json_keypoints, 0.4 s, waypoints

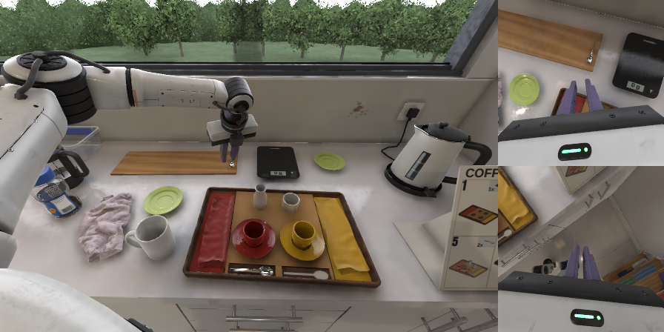R 326 -302 148, 14 -5 -99, -31 -95 0, 10. L 592 330 140, 26 31 -91, 77 -64 0, 22. Base. Head 26 39. Camera 147 37 527, 70 34 -63, 44 -90 0
{"right": {"points": [308.6, -296.6, 267.1, 330.1, -287.8, 148.5, 320.9, -316.4, 148.5]}, "left": {"points": [561.0, 292.7, 249.7, 608.0, 316.8, 139.9, 575.8, 343.7, 140.0]}, "base": [0.0, 0.0, 0.000], "head": [0.451, 0.680]}

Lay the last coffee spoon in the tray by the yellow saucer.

{"right": {"points": [308.7, -296.5, 267.1, 330.2, -287.8, 148.4, 321.0, -316.4, 148.4]}, "left": {"points": [641.0, 356.7, 206.7, 693.8, 363.6, 97.1, 672.6, 399.8, 97.2]}}
